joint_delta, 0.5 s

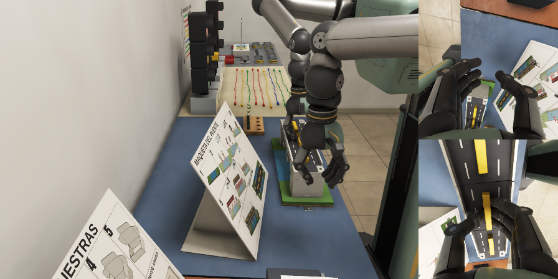R joints 102 10 -111 124 -64 1 29, 330 7 128, -6 5 -100, -99 12 6, 9, tips 0 -14 145, 23 12 147, 0 12 147, -23 12 146. L joints 130 72 -131 123 -84 10 -43, 391 391 202, -6 0 -100, 100 0 -6, 25, tips 0 22 145, 23 -21 147, 0 -21 147, -23 -21 147. Torso joints 718. Base. Camera 651 1081 636, -1 -90 -43, -100 3 -3

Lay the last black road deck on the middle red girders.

R529511532516485538513513t500493500i500508500m500509500r500508500 L500500500500500500500501t500501500i500500501m500500500r500500500 B500500500
